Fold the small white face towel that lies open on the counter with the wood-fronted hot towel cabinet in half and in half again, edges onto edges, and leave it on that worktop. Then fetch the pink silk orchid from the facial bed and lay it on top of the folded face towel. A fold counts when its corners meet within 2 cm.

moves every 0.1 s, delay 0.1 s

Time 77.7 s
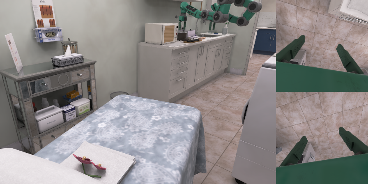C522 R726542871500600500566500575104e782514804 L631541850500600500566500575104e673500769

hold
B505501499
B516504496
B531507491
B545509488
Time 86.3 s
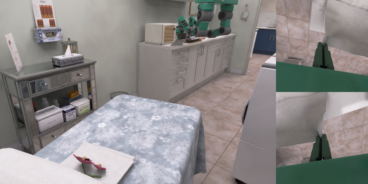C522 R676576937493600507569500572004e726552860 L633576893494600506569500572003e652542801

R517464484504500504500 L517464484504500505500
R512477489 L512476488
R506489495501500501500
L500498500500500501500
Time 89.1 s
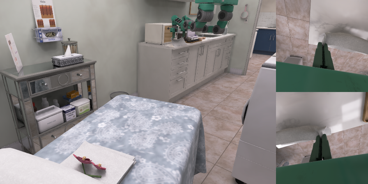C522 R659576954500600500570500572004e712538877 L617577909500600500569501572003e642525818

R487517513 L486516513
R495510505 L494510505
L499503502
hold
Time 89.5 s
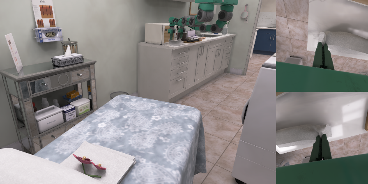C522 R655581958500600500570500572004e708536882 L612581914500600499569500572003e638515824

R500500500
hold
L500500500
R502503499 L502502499
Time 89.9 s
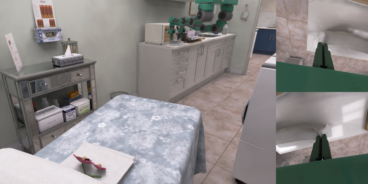C522 R655581958500600500570500572004e708537882 L612581914500600499569500572003e638516824

R509512495 L508512496
R516523491 L515523491501501500500
R520530488500501500500 L519530488
R518529488 L517529489
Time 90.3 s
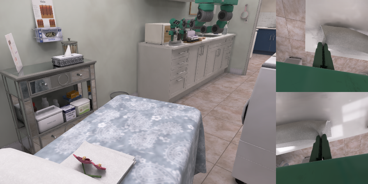C522 R659587956500600500570500572004e710541880 L616587912500600500570500571003e640523821

R512523492 L512522494
R508518496e507509493 L507518497
R505516497500500499500e504504495 L504515498e503512495
R502514499500500500510 L501513498500500500511
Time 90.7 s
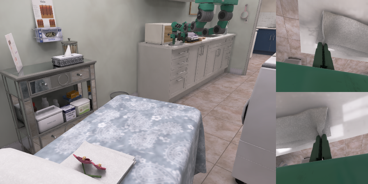C522 R664597953500600500570500571004e715548875 L620596909500600500570500571003e643532817

R502508501 L499508496500500500500
R504500504500500500524 L496500496500500500525
R506496506 L494497495
R506497506500500500526 L494497494500500500530
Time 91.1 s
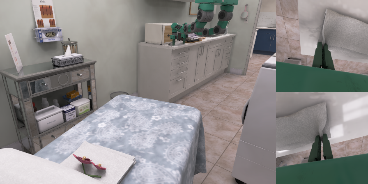C522 R665599953500600500570500571011e716549875 L620599908500600501570500571006e643536816

R504498504
L499499498
R500500500
R500499500 L499497500500500501504
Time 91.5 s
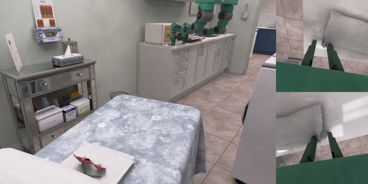C522 R666598955500600500570500571034e716548876 L618598906500600501570499571034e643537815

R500492499 L500488500
R498485500499500501504 L500478500500500500507
R494482504497500503500 L497471498
R489485509495500504500 L493470494500500500518
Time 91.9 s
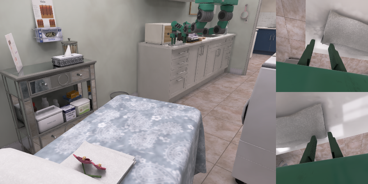C522 R666595955499600500570501571034e716547876 L618593906499600501570500571042e643536815

R485493513494500505500 L490468490
R484500513495500505500 L488471488
R490502508497500504500 L492481491
L497493496
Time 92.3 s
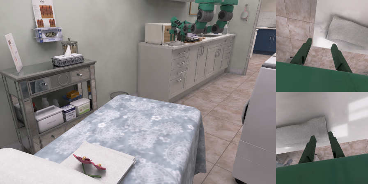C522 R660592960492599492570511571038e713541883 L614580902499600501570499571060e642534813

hold
hold
hold
hold
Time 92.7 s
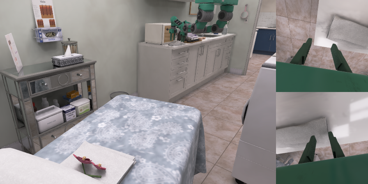C522 R660592960491599491570512571038e713541884 L614579902499600501570500571060e641534812

hold
R501508500 L489497486
R501516501500501499500 L478494473
R501518499 L471492464
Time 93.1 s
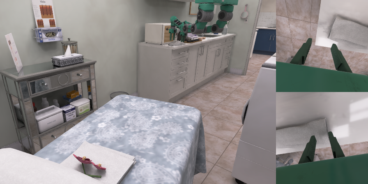C522 R660593960491599492570512571038e713541884 L613579901500600501570500571060e641534811

R500512499 L472492465
R501508501 L472492466499500499500
R500508501501500500493 L473492465
R499506499 L472492464
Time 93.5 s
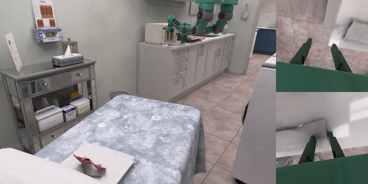C522 R660599960492599491570512570038e713543884 L600575885500600501570499571060e637539802

R498505497500500500490 L472492464
R498506496499500500490e500503499 L473492465e494496480
R498506496499500500490 L472492465
R498505496500500500490 L472492465
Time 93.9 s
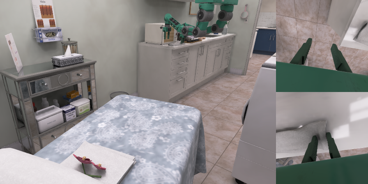C522 R659599960491599492570512570026e713544884 L589571871500600501570499571060e635539794

R498505496500500499490 L473493465
R499505496 L473492465499501500500
R499505497500500499493 L474493467
R498506495500500500493 L483495478499500500500
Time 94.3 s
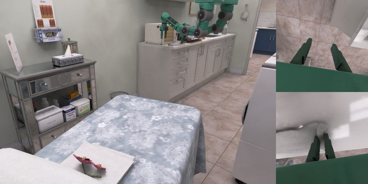C522 R658600959492599492570512570015e713544883 L579569858500600501570499571060e632538787

R498507495500500500494
R499507496499500500494
R500506496499500500494
R500506496500500499495
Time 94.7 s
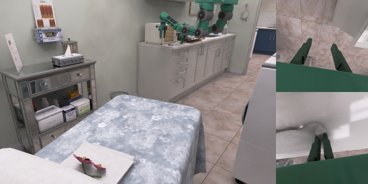C522 R658600958491599492570512570010e712545883 L575568853500600500571500571060e631537784

hold
hold
R500506497499499500500
hold
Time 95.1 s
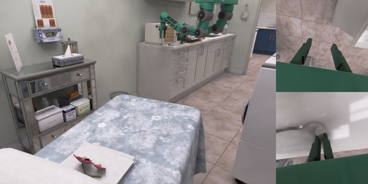C522 R657600958492599493570511570010e712545882 L575568853500600500571500571060e631537784

hold
hold
hold
L500500498
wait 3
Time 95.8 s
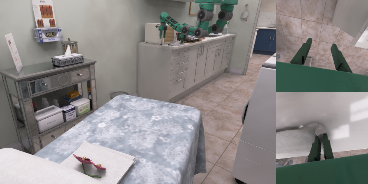C522 R657600958491599492570512571010e712545882 L575567853500600500570500571060e631537784

R496490492502500497500
R491474487505500494500
R485463484507500492500
R482463483508500490500
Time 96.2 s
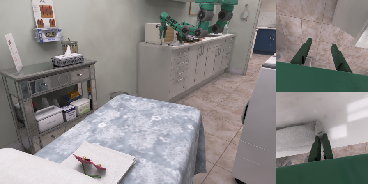C522 R656596955495600495570507571009e711545880 L575568853500600500570500571060e631537784

R478467479510500489500
R474473475512500488500
R473481473513500487500
R474486474513500486500
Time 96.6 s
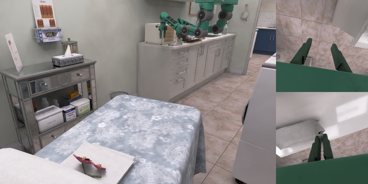C522 R647582947509599509570487570009e704541874 L575567853500600500570500571060e631537784

R475491475513500486500
R474494475514500487500
R474501474514500487500
R474508474514500486500
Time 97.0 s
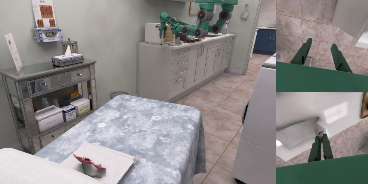C522 R635578936530591529564458564009e695538866 L575568853500600500571500571060e631537784

R474512475513500487500
R474513475513500488500
R477515478511500490500e484496491 Le502490497
R481516481509499492500
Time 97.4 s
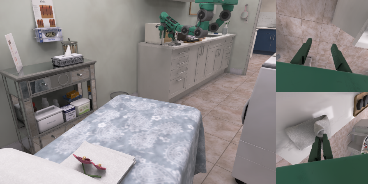C522 R625583925545577545555436554008e684535859 L575568853500600500571500571060e631537784

R485518486506500494500e478486494
R489519490503500496500e484487497 L500501500
R493520494
R497520496
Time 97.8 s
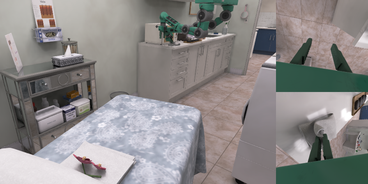C522 R619590920551570550549428549008e675530856 L575568853500600500570500571060e632535783

R498512498
R499506500
hold
hold
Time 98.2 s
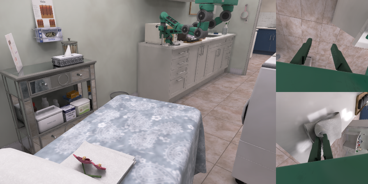C522 R619594919551570550549428549008e673531856 L575568853500600500570500571060e631535784

hold
R501497501501500500508
R502494502501500500518
R502493502
R502494502500500500523
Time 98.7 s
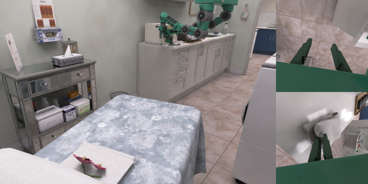C522 R619594920551569551549428549008e674531856 L575568853500600500570500571060e631535784

hold
hold
hold
hold
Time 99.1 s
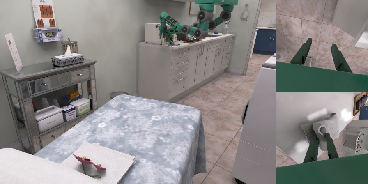C522 R619592920551570551549428549023e675532856 L575568853500600500570500571060e631535784

hold
R499499499
R495493495
R491487491499500501506
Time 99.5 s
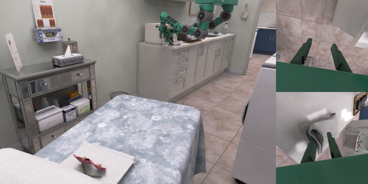C522 R619592920551569551549428549031e675532856 L575568853500600500570500571060e631535784

R487483486496500504500
R487482485492500507520
R492483488489500510500
R499486493488500511528
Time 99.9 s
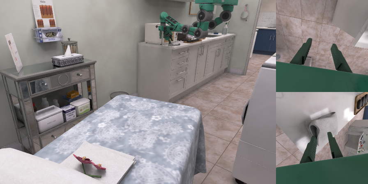C522 R615585915547575547553433553037e674529855 L575568853500600500570500571060e631535784

R503487496487500512500
R504487496487500512524
R504487496487501512500
R504487496488501512520
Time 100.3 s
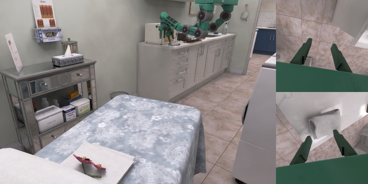C522 R615580913535587535561451562068e681533857 L575568853500600500571500571060e631535784

R503487496488500512500
R503487496488500511500
R502491498492500507500
hold
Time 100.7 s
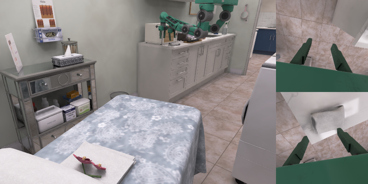C522 R616575911519596519568473568092e688535859 L575568853500600500570500571060e631535784

hold
hold
hold
B499501500
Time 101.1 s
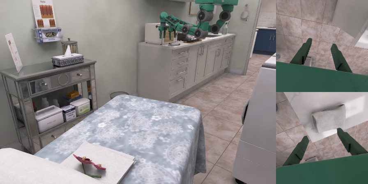C522 R616573911515598514569479569092e688535860 L575568853500600500570500571060e631535784

B498504500
B498508501
B497513501
B495517502
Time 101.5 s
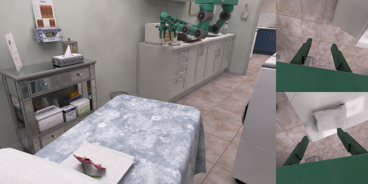C522 R616573910515598514569479569092e687535858 L575568852500600500570500571060e631535782

R500500499 B493521502
B492525502
B492529502
B491533503
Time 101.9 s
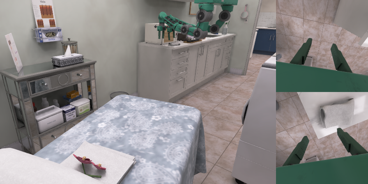C522 R611573902515598515569479570092e683535850 L570568843500600500570500571060e626535773

B489537503
B488541503
B487544504
B486548504
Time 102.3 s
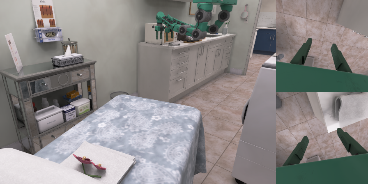C522 R603573887515598515568479570092e674535835 L562568829500600500569500572060e619535758

B485552504
B484554505
B483556505
B483559505
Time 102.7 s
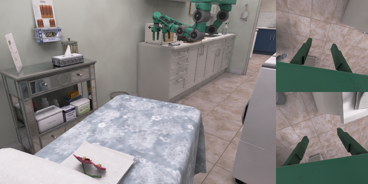C522 R589573863514598515567479571092e663535815 L549568804500600500568500573060e608535737

B482561505
B481564505
B481566505
B480567506
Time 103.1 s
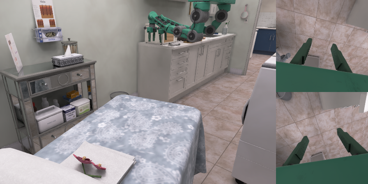C522 R577573841514598515566479572092e649535789 L538568781500600500567500574060e596535711

B480569506
B480570506
B479572506
B478572506
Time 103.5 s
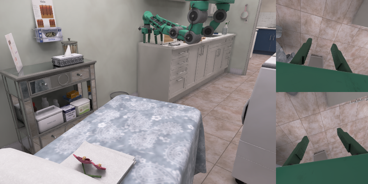C522 R561573811514598515565479573092e634535761 L523568751500600500566500575060e582535681

B479571506
B479571506
B479573506
B479572506
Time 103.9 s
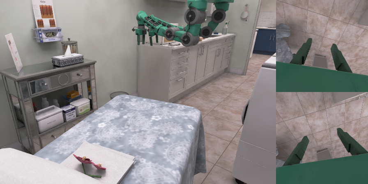C522 R544573776514598516563479575092e619535731 L507568715500600500565500576060e569535650

B479570506
B479570506
B480569506
B480568506
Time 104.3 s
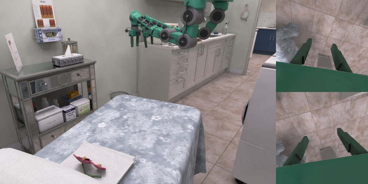C522 R529573744513598516562479576092e605535701 L493568682500600500563500578060e556535619

B480566505
B481564505
B482561505
B483560505
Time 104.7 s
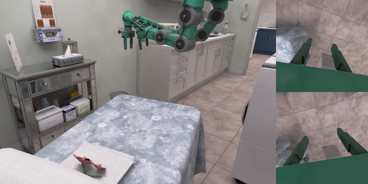C522 R516573718513598516561479577092e592535673 L482568655500600500562500578060e545535590

B484556505
B484554505
B485551504
B486548504
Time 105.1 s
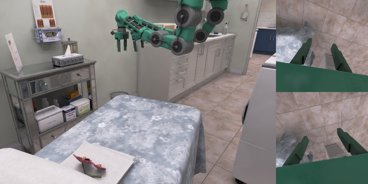C522 R504573689513598516559479578092e582535648 L470568626500600500561500579060e535535565

B487544504
B488541503
B489537503
B490533503
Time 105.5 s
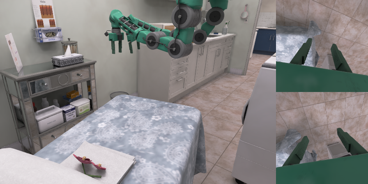C522 R495573669513598516559479578092e574535629 L462568605500600500560500580060e528535545

B492529503
B493525502
B493518502
B494508501
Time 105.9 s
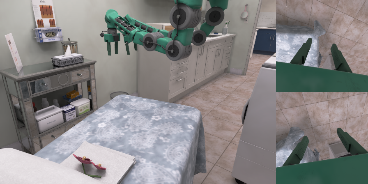C522 R489573655513598517558479579092e568535616 L457568591500600500559500581060e523535532

B495501501
hold
hold
hold
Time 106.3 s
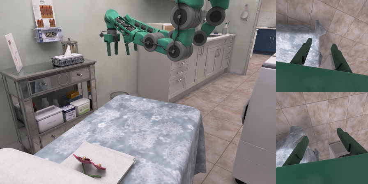C522 R490573652513598517558479579092e569535613 L458568589500600500559500581060e524535529

hold
hold
hold
L501502477500500500503
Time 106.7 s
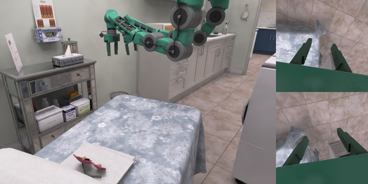C522 R490573652513598517558479579092e568535613 L457568588500600500559500581060e524535529

L502505454500499500507
L503507440
Re500499500 L503506441500499500510e518514470
L502505442500499500500
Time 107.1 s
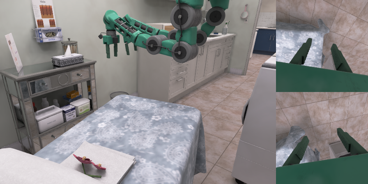C522 R490573652513598516558479579092e568535613 L458569573500600500558500581063e529538520

L502506442499499500504
L502506441499499499500
L502506441499499499504
L501507441500499500500
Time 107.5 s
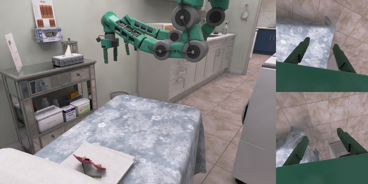C522 R490573652513598516558479579092e568535613 L459571550500600500557500582074e537543509

L502507441499499500503
L502507441499499500500
L502506441499499500504
L502506441
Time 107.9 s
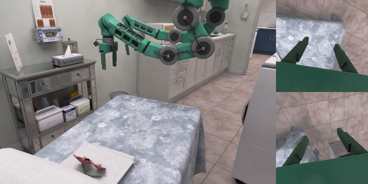C522 R490573652513598516558479579092e569535613 L459574529500600500556500583081e543547502

L503505442499499499504
L503505442500498499500
L503506441500498500504
L503506441
